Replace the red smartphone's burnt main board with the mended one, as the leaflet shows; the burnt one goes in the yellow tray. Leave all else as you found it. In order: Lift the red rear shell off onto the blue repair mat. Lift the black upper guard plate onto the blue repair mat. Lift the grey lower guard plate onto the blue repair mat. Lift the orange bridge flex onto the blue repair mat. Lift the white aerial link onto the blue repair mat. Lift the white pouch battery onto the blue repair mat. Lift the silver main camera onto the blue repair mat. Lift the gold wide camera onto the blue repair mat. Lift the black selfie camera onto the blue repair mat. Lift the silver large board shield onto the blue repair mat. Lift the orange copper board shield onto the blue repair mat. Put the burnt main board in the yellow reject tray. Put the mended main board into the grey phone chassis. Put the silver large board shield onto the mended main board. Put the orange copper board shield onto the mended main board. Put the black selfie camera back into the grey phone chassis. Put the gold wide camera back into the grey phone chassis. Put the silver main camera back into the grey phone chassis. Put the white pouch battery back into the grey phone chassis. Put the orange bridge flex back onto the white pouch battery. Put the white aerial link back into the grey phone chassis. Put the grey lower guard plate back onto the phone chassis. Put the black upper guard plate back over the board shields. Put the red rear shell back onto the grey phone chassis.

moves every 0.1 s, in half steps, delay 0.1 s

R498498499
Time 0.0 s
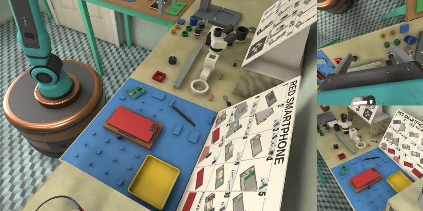C553 R512621475500600500551500586110

R495498493
R493500480500500500474
R487502458
R482504437
R477506414
R474506396500498500500
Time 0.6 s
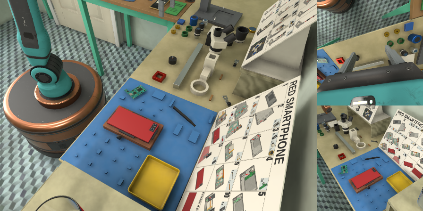C553 R510622469500600500551500586084

R469508384
R469508379
R468508377498498499500
R468508377
R468508377498498499500
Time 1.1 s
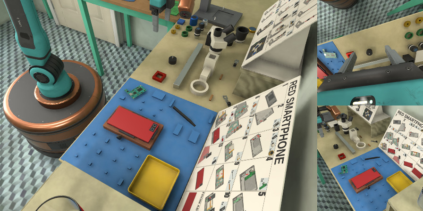C553 R504624444500600501550499587084

R468508377
R468508377498498499500
R468510377
R468510377
R468510377499498502500
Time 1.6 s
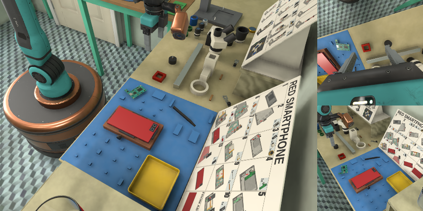C553 R498627417501600501549499587084

R468508377
R468508377
R468510377498498499500
R470510378
R470512378
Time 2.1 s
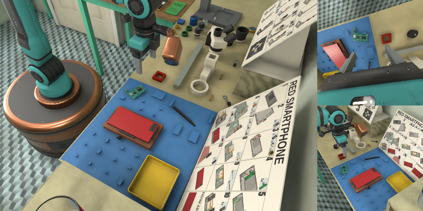C553 R491629389500600501548499588084

R470512378497498501500
R470514378
R471516380
R473516389
R474518403500498500500
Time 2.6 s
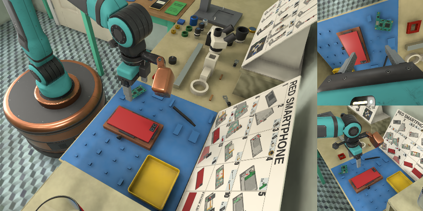C553 R484633362500600501547499588084

R480518425
R487518449
R492512473497500501500
R496506491
hold
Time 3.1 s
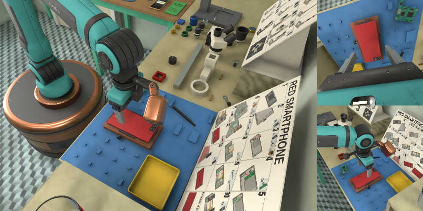C553 R480637346500600501546499589084

hold
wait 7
R498496503
R498494503
hold
hold
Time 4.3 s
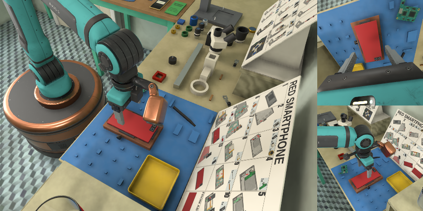C553 R480637346500600500546500589084

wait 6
R494508503
R490522506
R487546507
R489562508500498500500
R493566505
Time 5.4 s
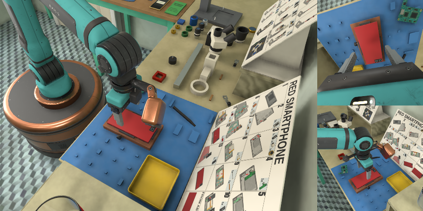C553 R479641346500600500546500589084

R495558504
R499538502
R499524502
R499510502
R499504502
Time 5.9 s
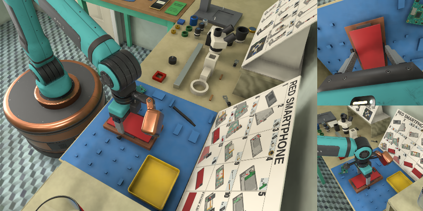C553 R478653347500600500545500589084

hold
R499498502500500500494
hold
hold
R499498502500500500494
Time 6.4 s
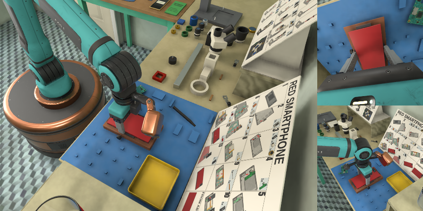C553 R478654347500600500545500589078

hold
R499498502498500499494
hold
R499498502500500500494
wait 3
R499496502
hold
R499494502
R499492502
R499490502
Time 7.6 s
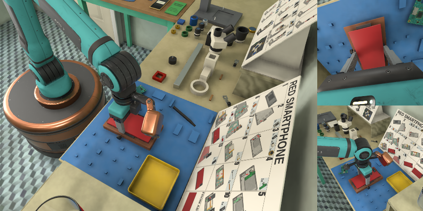C553 R478654347500600500545500589076

R499486502
R499484502
R499482502
hold
hold
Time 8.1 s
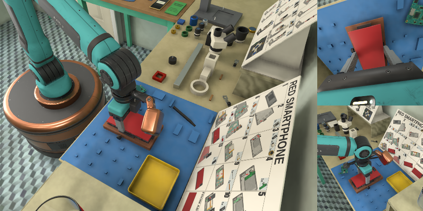C553 R478651347500600500545500589076

hold
hold
R510494506
R524492511
R547490519
R568492527
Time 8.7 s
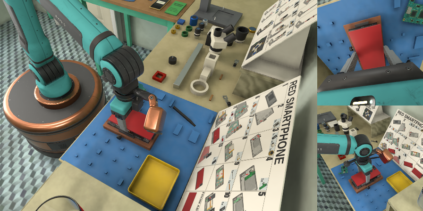C553 R481650348500600500545500589076

R590494537
R605496543
R614500546
R619502546
R618508548
